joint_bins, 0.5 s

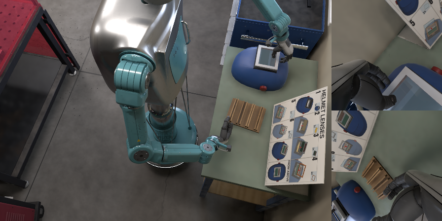R joints 0 31 -26 82 95 -46 74, 372 -126 998, 19 98 7, 27 2 -96, 50, tips 15 14 125, 21 80 125, 4 79 125. L joints 71 31 -108 56 78 -37 27, 546 267 1000, -25 5 -97, -95 15 26, 28, tips 15 -38 123, 21 -80 125, 4 -80 125. Torso joints 566. Base. Camera 275 -651 2244, -15 38 -91, 97 24 -6

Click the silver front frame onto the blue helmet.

128 128 128 128 128 128 128 135 128 128 128 128 128 128 128 128 128 129 130 128 132 125 129 132 166 128 154 128 129 122 129 128 122 128 128 128 128 128
